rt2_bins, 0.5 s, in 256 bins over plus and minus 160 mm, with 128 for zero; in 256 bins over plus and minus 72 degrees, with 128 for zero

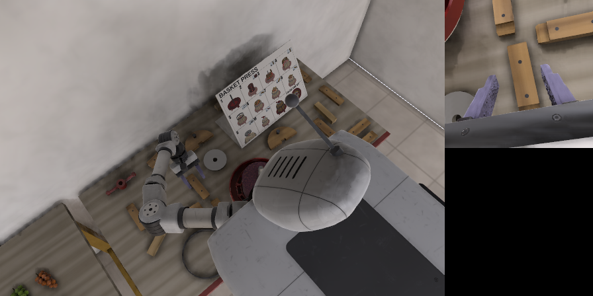R 612 61 781, -59 0 -81, 1 100 0, 61. Base. Camera 71 218 2147, 38 -22 -90, -62 -78 -8

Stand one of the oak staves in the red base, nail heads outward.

0 123 130 103 128 127 129 137 128 128 128
